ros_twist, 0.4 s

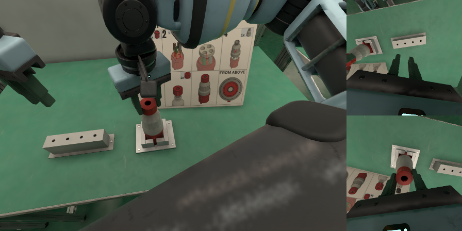R 418 -93 170, 1 -1 -100, -6 100 -1, 41. L 490 110 231, 0 0 -100, 67 74 0, 22. Camera 176 -35 455, 52 -28 -81, -48 -88 0

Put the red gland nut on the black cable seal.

right_twist: {linear: {x: -0.001, y: 0.000, z: 0.002}, angular: {x: 0.00, y: 0.02, z: -1.04}}
right_gripper: {position: 0.038}
left_twist: {linear: {x: 0.000, y: 0.000, z: 0.000}, angular: {x: 0.00, y: 0.00, z: 0.00}}
left_gripper: {position: 0.022}
